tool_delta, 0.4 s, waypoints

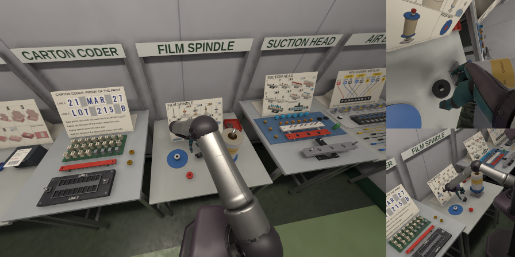R 34 755 491, 20 88 -42, 90 0 43, 55, tips 15 -1 125, 15 95 126, 6 43 74, -10 40 66, -21 39 60. Base. Head 13 48. Camera 825, 0 74 67, 100 0 0

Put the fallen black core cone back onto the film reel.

R503500539499500497499t500500500m500500500r500501500l500500500 B500500500 E500500
